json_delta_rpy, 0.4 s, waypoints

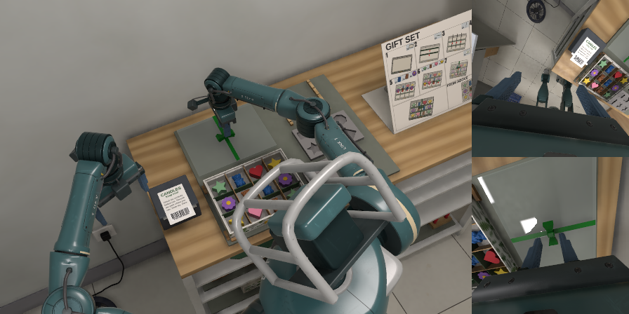R 632 -274 933, -1 0 -100, 94 -35 -1, 34. L 477 158 1189, 0 0 -100, 0 -100 0, 110. Base. Camera -156 323 2147, 46 -36 -81, -69 -72 -7

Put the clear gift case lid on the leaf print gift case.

{"right": {"position": {"x": 1.1, "y": -1.3, "z": -32.1}, "rotation": {"roll": -0.2, "pitch": -0.4, "yaw": 0.3}}, "left": {"position": {"x": -0.2, "y": -0.1, "z": 0.1}}}
